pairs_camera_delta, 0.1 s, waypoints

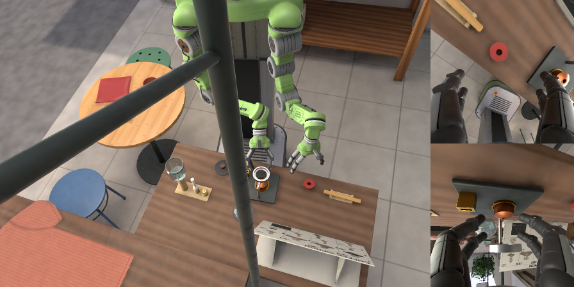R 207 111 1638, 4 99 15, 99 -2 -15, 58, tips 18 -37 146, 18 37 146, -18 37 147, -18 -37 146. L 403 91 1597, 3 70 71, -95 25 -21, 126, tips 18 74 147, 18 -74 147, -18 -74 147, -18 74 147. Base. Camera 2273, -13 -54 -83

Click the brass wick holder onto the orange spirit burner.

R: position x=-34 y=-18 z=+31 rotation rx=+2.5 ry=+4.1 rz=+2.0 grip=-26 thumb thumb_x=+0 thumb_y=+12 thumb_z=+0 index index_x=+0 index_y=-13 index_z=+0 middle middle_x=+0 middle_y=-13 middle_z=+0 ring ring_x=+0 ring_y=+12 ring_z=+0 | L: position x=-1 y=+0 z=+0 rotation rx=+0.0 ry=+0.1 rz=+0.0 | base forward=+0 left=+0 turn_left=+0.0
